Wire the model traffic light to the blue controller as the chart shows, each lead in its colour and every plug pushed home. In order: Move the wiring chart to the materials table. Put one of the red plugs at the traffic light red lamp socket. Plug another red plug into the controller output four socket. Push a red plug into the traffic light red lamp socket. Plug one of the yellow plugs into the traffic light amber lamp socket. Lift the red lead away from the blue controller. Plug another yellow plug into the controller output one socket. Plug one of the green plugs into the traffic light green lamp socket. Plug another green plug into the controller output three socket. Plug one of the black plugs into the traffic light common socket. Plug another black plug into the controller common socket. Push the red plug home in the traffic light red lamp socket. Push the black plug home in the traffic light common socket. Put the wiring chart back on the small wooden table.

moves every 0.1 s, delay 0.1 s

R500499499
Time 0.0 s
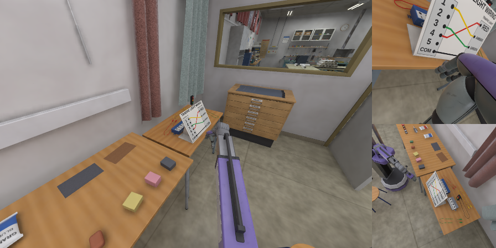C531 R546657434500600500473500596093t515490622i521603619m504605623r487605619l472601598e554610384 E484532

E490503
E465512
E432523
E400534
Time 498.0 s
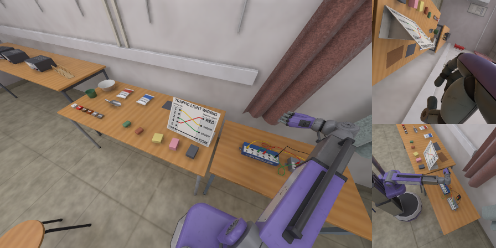C549 R637630378501543590400500502006t517530604i518565605m506536586r491532578l482532570e645607318 E523549

B507538500
B505530500
B504523500
B503514500
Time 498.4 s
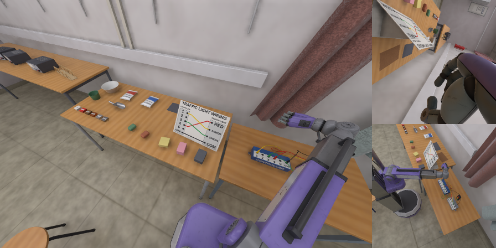C549 R641629376501543590400500501006t517530604i518565605m506536586r491532578l482532570e649607315 E523549

hold
R502499498
hold
hold
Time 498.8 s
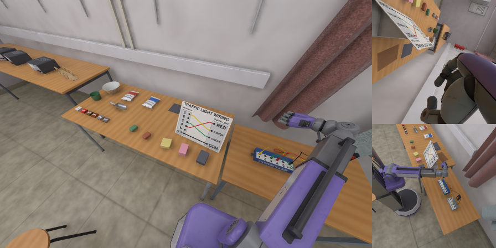C549 R641629374501543590400500501006t517530604i518565605m506536586r491532578l482532570e649607315 E523549

hold
Rt501499502i500502503m500501502
Rt501492509i499511511m500505510r499501506l500501502
Rt502479516i500524515m498522528r498511526l499504514
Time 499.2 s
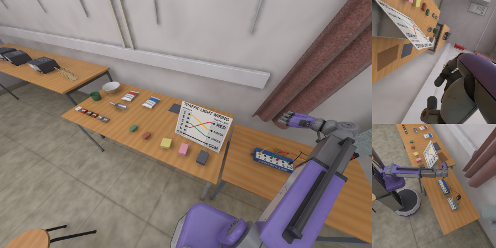C549 R641629375501543590400500501006t517530604i518566605m506536587r491532578l482532570e649607315 E523549

Rt501469515i503533511m498550534r495541542l494526532
Rt500471510i504527504m498561526r497565535l490556531
Rt499480503m500547510r499557518l491563515
Rt499488500m500525500r500535501l494542500
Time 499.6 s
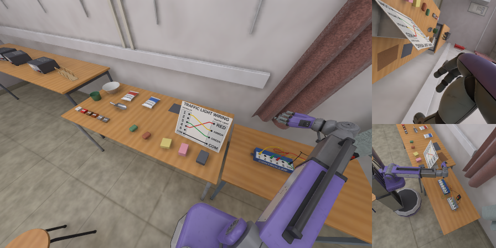C549 R641629375501543590400500501072t519501622i520598620m504579623r488566619l476554601e649607315 E523549

Rt498495500m500509499r500514498l499520493
Rt497499500m500501500r500508498l500505497
R497500502499502501500t497505500i500497501m500495500r500501498l501496502
R492501508498505502500t499509500i500494502m500491500r500495499l501492503
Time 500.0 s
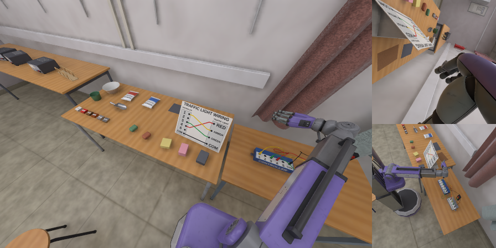C549 R641629375501543590400500501093t516490622i521603619m504604623r488603621l471599600e649607315 E523549

R484503515495510503500t500511500i500491503m500489500r500490499l500495502
R478505520493513504500t500511500i500490503m500489500r500490499l500496502
R473505524492516505500t500511500i500489502m500489500r500490500l500497502
R472505525492517506500t500511500i500489501m500489500r500490500
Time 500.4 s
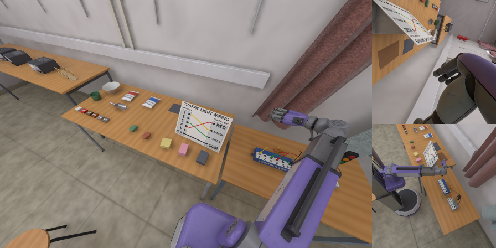C549 R636631380509548587401496512076t515502622i521594622m504592623r488594619l472592603e641607318 E523549

R473504524491517506500t500509500i500489501m500489500r500489500l501495502
R474503523490516506500t500507500i500489500m500489500r500488500l500493502
R474502523490515506500t500505500i500489500m500495500r500489500l500491502
R474502522490515507500t500505500i500492500m500494500r500495500l500490502
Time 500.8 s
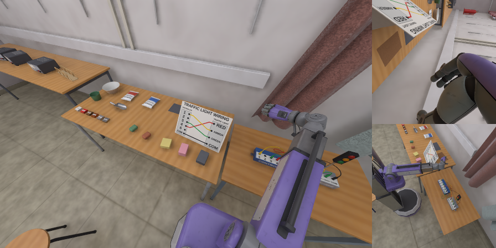C549 R626633389523560577407492535051t515513622i521581623m504579623r488581619l472586605e626605324 E523549

R474502521490515507500t500506500i500497500r500495500l500492502
R475501520491514507500t499506500i500498500
R475501518491513507500t500503499i500495499m500497499
R476501517491513507500t500497500i500499500m500499500
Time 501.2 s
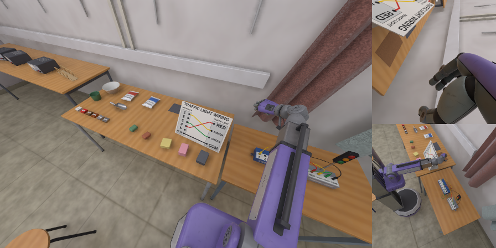C549 R617635397531572562416489554038t515520622i521574623m504573623r488574620l472576608e613603332 E523549

R475501516491513507500t500499500
R476501516491513507500t500501500
R476502515491513507500t501512498i500496499m500498499
R476502515492513507500t500503500i501500500m500501500
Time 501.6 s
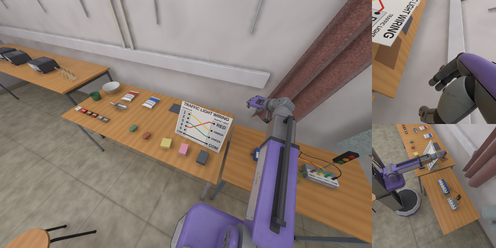C549 R608636404533582547428490569038t515519622i521572623m504572623r488573620l472575608e602600341 E523549

R476502514492513507500i500501500m500501500
R476501515492513507500
R476502514492514507500
R475503514492514507500
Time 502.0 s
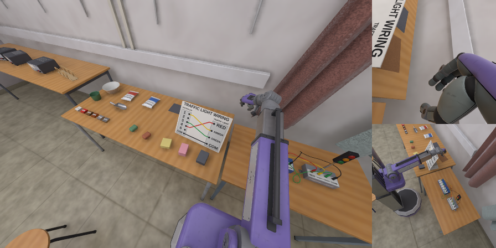C549 R599638409532589531442493581034t515523622i521572623m504573623r488573620l472575608e593597349 E523549

R474504513492514507500
R473504514491515507500
R473504514491515507500
R472504514491515507500
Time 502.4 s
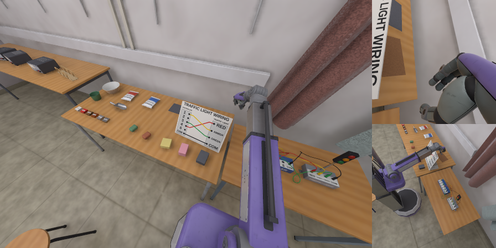C549 R588640414528595514460498591035t515523622i521573623m504573623r488573620l472575608e582596359 E523549

R471504514491516507500
R471504513491516506500
R471504513491516506500
R471505512492516506500
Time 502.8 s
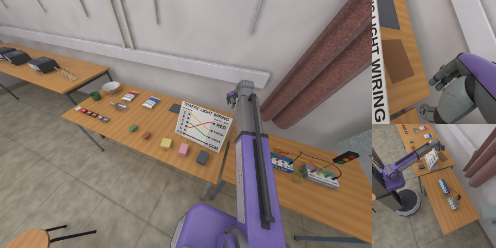C549 R577642419520598497480507598035t515523622i521573623m504573623r488573620l472575608e572594370 E523549

R470505513492517507500
R471506512492517506500
R471506512492516506500
R470507512491517506500
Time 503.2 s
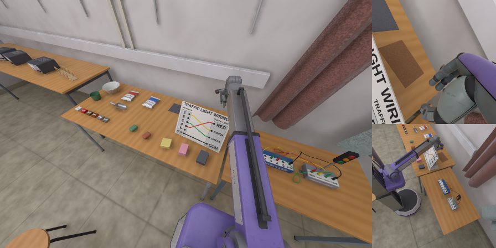C549 R565645424510598482501518598035t515523622i521573623m504573623r488573620l472575608e561594381 E523549

R470507512492517506500
R470508512492517506500
R470509511492516506500
R470510511492516506500
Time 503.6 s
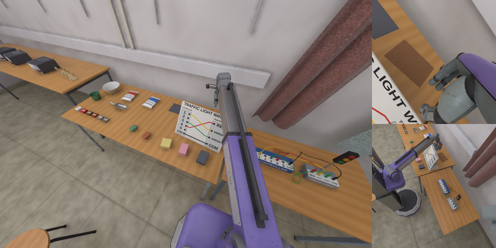C549 R553648429497595470521530593035t515523622i521573623m504573623r488573620l472575608e552595392 E523549

R474509509493515505500
R480507507494512504500
R488504504496508502500
hold
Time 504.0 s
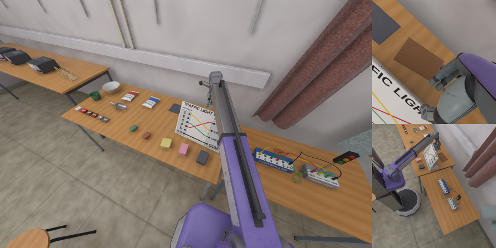C549 R542652432484591463536540584035t515523622i521573623m504573623r488573620l472575608e544597401 E523549

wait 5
R501498498
hold
hold
hold
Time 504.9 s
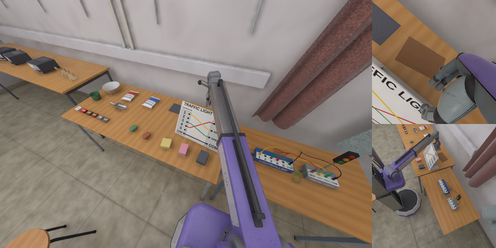C549 R541652433482591462539542582035t515523622i521573623m504573623r488573620l472575608e543598402 E523549

R500499498t500502500i500498500m500498500r500498500l500498500
R500501498499500501500t500504499m500499500l500497500
R499503497t501513497i500494499m500496499
R499505497498500501500t500501500i501500500m500499500
R499505496498500501500t500507498i500496499m500497499
R499504496498500502500t499494501i500501500m500500501
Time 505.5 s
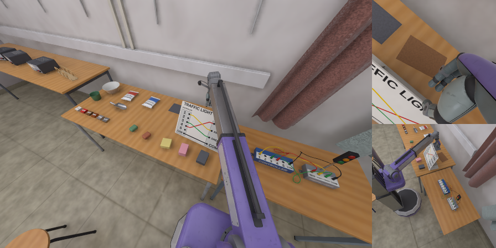C549 R540654432481590460538544581023t516531620i521569622m504570622r488571619l472572608e543599403 E523549

R499504496498500502500
R499504496498500501500i500502501
R499504496498500501500
R499504496498500501500t500499501
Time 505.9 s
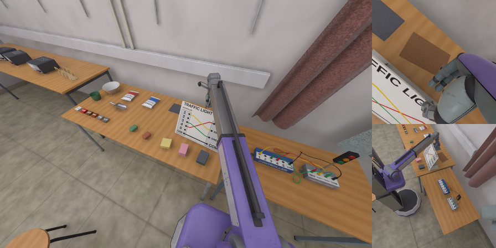C549 R539656431480588458538547580029t515526621i521569623m504570623r488571619l472572608e543601403 E523549

R500504496498500501500
R499505496498500501500
R499505496
R499505496498500501500
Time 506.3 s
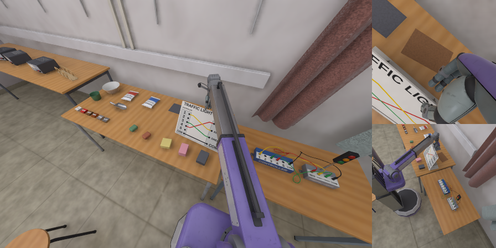C549 R539658430479587455537550579030t515525622i521570623m504570623r488571619l472572608e544603404 E523549

R499504496
R499504496498500501500
R499504496
R499504496
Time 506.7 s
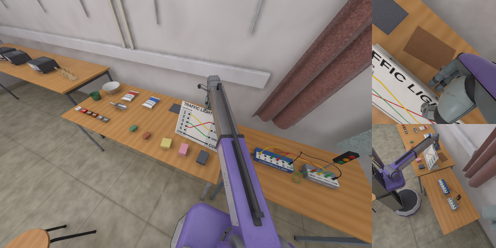C549 R538660429478586453536552577030t515525622i521570623m504570623r488571619l472572608e543605404 E523549

R499504496
R499504495499500501500
R499504495
R499504495
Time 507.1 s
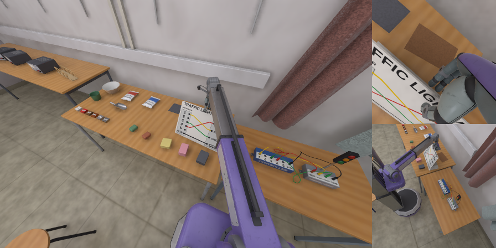C549 R537662428477585452536553577030t515525622i521570623m504570623r488571619l472572608e543607403 E523549

R499504496
R499504496499500500500
R499504496
R499503496
